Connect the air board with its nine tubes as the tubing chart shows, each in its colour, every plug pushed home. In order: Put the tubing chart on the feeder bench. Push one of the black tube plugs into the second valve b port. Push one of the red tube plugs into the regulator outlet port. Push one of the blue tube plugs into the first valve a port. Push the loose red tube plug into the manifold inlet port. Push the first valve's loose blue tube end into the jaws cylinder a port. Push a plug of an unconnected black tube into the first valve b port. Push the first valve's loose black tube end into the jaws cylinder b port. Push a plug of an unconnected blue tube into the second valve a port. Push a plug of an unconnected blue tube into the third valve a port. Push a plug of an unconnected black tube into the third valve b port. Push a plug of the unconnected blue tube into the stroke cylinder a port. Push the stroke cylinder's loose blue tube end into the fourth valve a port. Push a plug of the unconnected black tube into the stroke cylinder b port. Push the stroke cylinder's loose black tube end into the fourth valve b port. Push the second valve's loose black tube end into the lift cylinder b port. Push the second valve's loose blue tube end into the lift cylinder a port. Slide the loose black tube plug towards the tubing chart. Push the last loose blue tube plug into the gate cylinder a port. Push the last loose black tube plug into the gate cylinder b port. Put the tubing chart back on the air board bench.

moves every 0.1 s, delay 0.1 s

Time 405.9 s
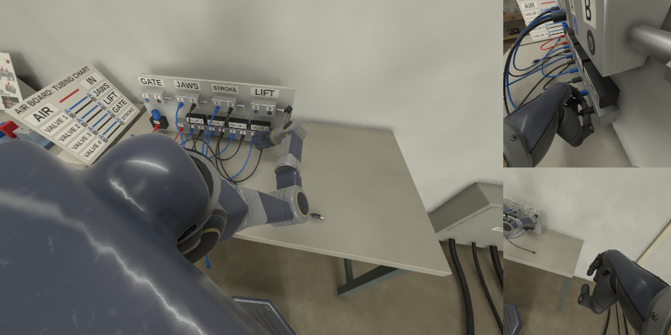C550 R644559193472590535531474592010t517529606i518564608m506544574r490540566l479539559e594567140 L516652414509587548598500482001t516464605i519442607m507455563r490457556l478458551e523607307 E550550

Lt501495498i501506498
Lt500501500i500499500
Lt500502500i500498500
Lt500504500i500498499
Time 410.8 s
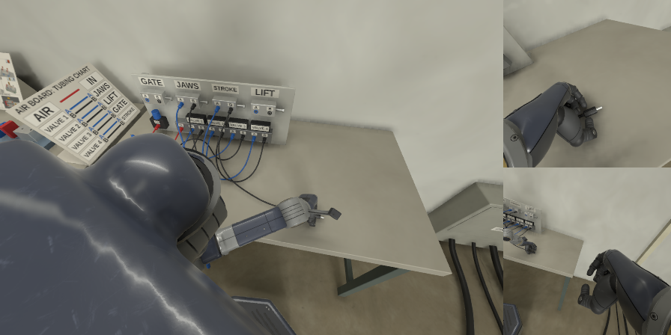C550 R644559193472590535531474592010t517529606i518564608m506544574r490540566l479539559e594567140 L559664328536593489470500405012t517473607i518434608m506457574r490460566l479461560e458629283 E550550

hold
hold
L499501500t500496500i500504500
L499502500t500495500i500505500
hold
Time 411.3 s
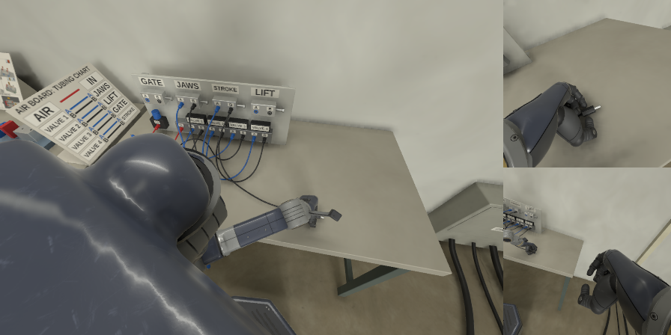C550 R644559193472590535531474592010t517529606i518564608m506544574r490540566l479539559e595567140 L560665328536593489470500405010t518471606i518436608m506457574r490460566l479461560e459630282 E550550

L498502501i501505500
Li501505500
Lt499498500
Lt499502500i499500500
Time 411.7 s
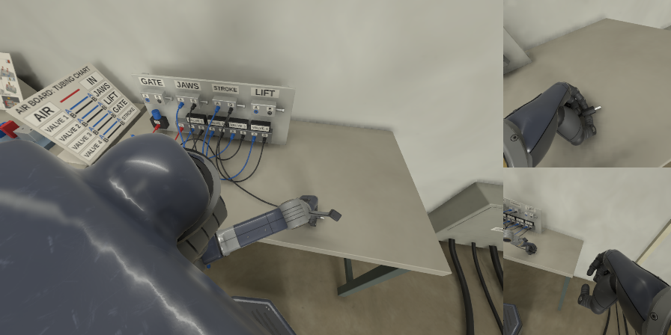C550 R645559193472590535531474592010t517529606i518564608m506544574r490540566l479539559e595567140 L560665328536593489470500405004t518468606i519441608m506457574r490460566l479461560e459630282 E550550

Lt500493496i501507496m500500498r500500499l500500499
L499501500t501485492i503514491m500500497r500500497l500500497
L499498500t502479488i504519487m500500497l501500497
L498489500499500496500t502483491i504516490m500500497r500500497
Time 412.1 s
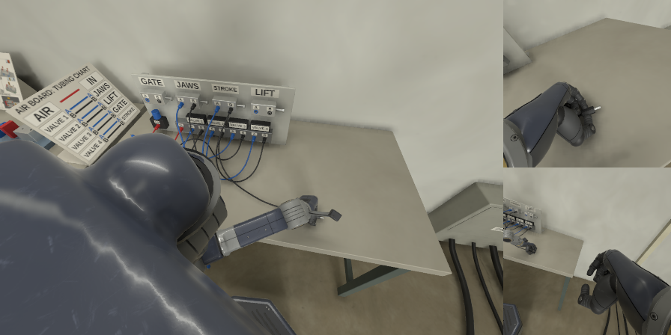C550 R645559193472590535531474592010t517529606i518564608m506544574r490540566l479539559e594567140 L559665328536593489470500405001t518466605i519442606m506457572r490460564l479461558e459630282 E550550

L498479503498499493500t502486493i503514492m500500497r500500497l501499497e492498505
L496471511498494493500t501490496i502511495m500500497
L495464520499490495500t501492497i502509496m500500497r500500497
L495459526500487497500m500500497r500500497l500500498
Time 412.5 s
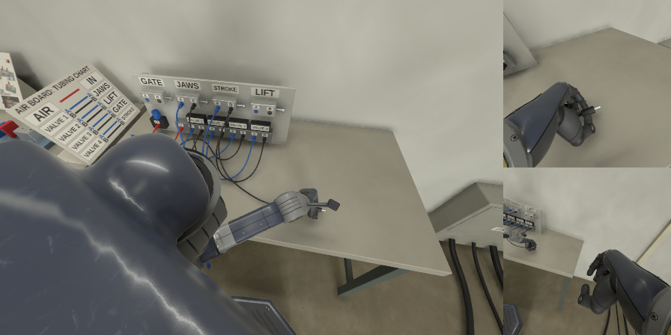C550 R644559193472590535531474592010t517529606i518564608m506544574r490540566l479539559e595567140 L559655332545589489476500403001t518466605i518442607m506457568r490460561l479460555e458629283 E550550

L493459529500485498500i502510495m500500497l500500498
L490461529500484498500t501490495i502511494m500500497r500499497l500500498
L488463529500483498500t501488494i502513493m500500497l500499498
L485466529500482499500t501486492i502515491m500499498
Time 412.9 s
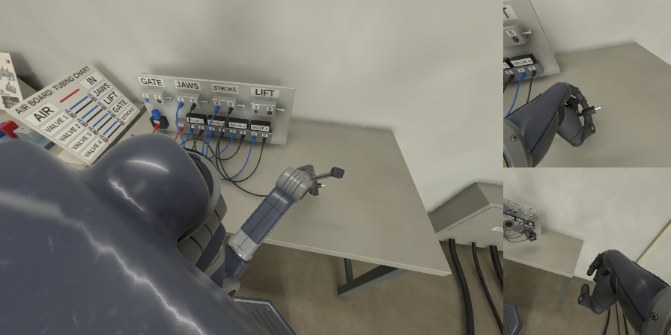C550 R645559193472590535531474592010t517529606i518564608m506544574r490540566l479539559e594567140 L556637345549587500499500400001t518466606i521442608m506456565r490459558l479460552e479632270 E550550

L482471529500482500500t502483490i502516489r500499499e557485490
L481475526500482500500t502481489i504518488m500499499l500499499e546485497
L480478524500482500500t503480488i505520487r499499499e537486502
L481481524501482500500t503482489i504518488r499499499e533485505
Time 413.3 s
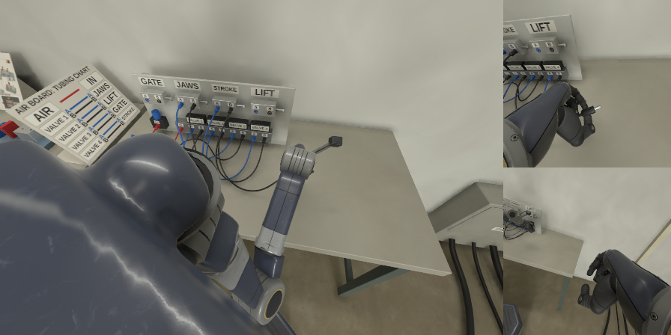C550 R644559193472590535531474592010t517529606i518564608m506544574r490540566l479539559e594567140 L548624357548587513527499404001t518465605i518443607m506455563r490458556l478459551e505626265 E550550

L481484525501482500500t502484491i503516490
L481484524501482500500t502487493i503513492r500498499
L481485523500482500500t501491496i502509495m500499499
L481485523500482500500t501492496
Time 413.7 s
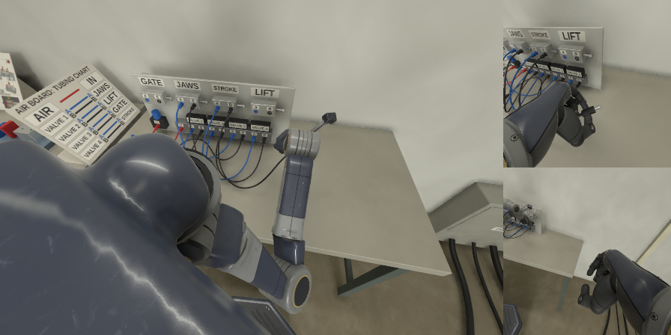C550 R644559193472590535531474592010t517529606i518564608m506544574r490540566l479539559e594567140 L540617369542587526552500415002t518466605i518443607m506455563r490457556l478458550e519619268 E550550

L480485523500482500500
L481487523500482500500t501490495i501511494m500500501
L481490522500482500500t501492496i501510495
L481493522500482501500
